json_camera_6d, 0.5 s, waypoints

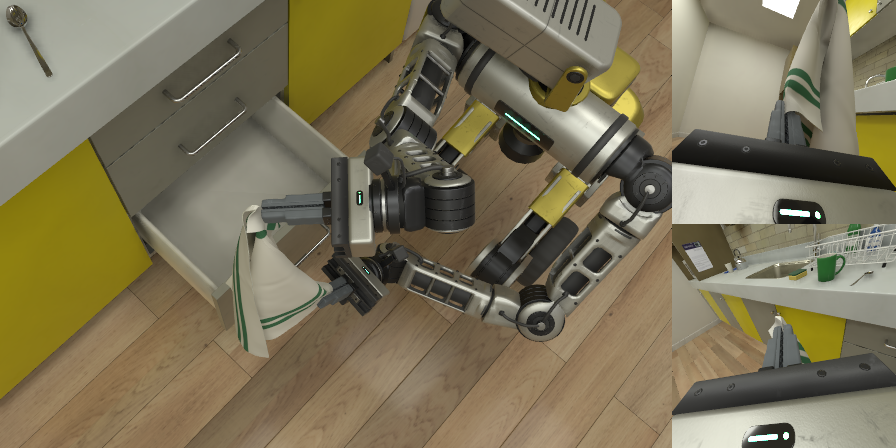R -76 -15 832, -99 5 10, -1 -92 39, 2. L -21 121 1132, -57 23 -79, -65 -72 26, 2. Camera 1765, 6 -39 -92
{"right": {"position": [-0.076, -0.015, 0.832], "rotation": [-0.109, -0.388, -0.915, -0.006, -0.921, 0.390], "gripper": 0.002}, "left": {"position": [-0.021, 0.121, 1.132], "rotation": [0.505, -0.657, -0.560, -0.647, -0.718, 0.258], "gripper": 0.002}}

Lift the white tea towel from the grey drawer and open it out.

{"right": {"position": [-0.067, -0.064, 0.717], "rotation": [-0.108, -0.388, -0.915, -0.005, -0.921, 0.391], "gripper": 0.000}, "left": {"position": [-0.013, 0.072, 1.017], "rotation": [0.505, -0.657, -0.560, -0.647, -0.718, 0.258], "gripper": 0.000}}
